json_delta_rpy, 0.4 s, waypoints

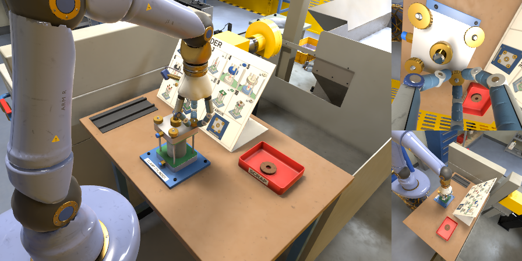R 464 22 163, 0 0 -100, 96 -29 0, 20, tips 0 -18 145, 16 8 145, -15 10 146. Base. Camera 1 -407 646, 57 52 -64, 69 -72 3

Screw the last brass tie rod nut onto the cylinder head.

{"arm": {"position": {"x": 0.0, "y": -0.1, "z": -0.2}, "rotation": {"roll": 0.0, "pitch": 0.0, "yaw": -4.3}, "grip": 0.04, "thumb": {"thumb_x": 0.0, "thumb_y": 5.8, "thumb_z": -2.9}, "index": {"index_x": -8.3, "index_y": -3.6, "index_z": -4.0}, "middle": {"middle_x": 6.7, "middle_y": -6.3, "middle_z": -4.0}}}
